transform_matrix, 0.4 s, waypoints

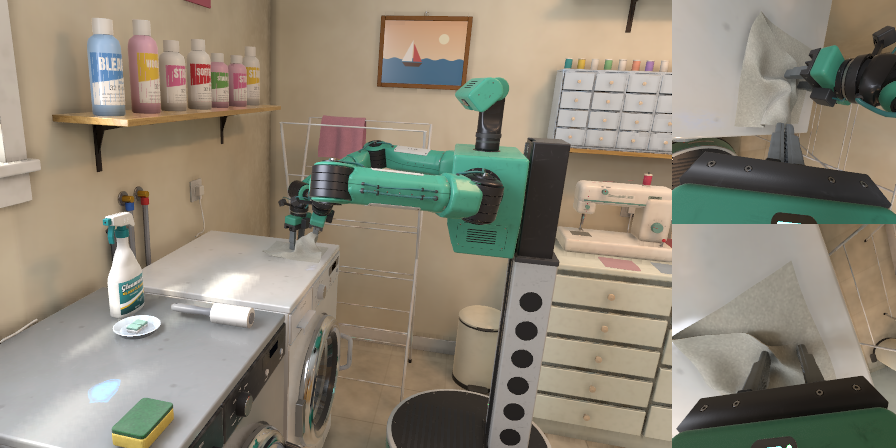R 693 -124 15, 6 -3 -100, -29 -96 1, 41. L 591 -30 111, 28 -56 -78, 0 -81 58, 2. Camera 148 1584 603, 22 -94 -27, -97 -24 4
right matrix: 0.954 -0.294 0.064 0.693 -0.293 -0.956 -0.027 -0.124 0.069 0.007 -0.998 0.015; gripper: 0.041
left matrix: 0.961 -0.003 0.277 0.591 0.160 -0.812 -0.562 -0.030 0.226 0.584 -0.779 0.111; gripper: 0.002

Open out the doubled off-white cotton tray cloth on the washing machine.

right matrix: 0.955 -0.294 0.034 0.696 -0.289 -0.951 -0.105 -0.112 0.063 0.091 -0.994 0.013; gripper: 0.020
left matrix: 0.961 -0.003 0.277 0.591 0.159 -0.811 -0.563 -0.030 0.226 0.585 -0.779 0.111
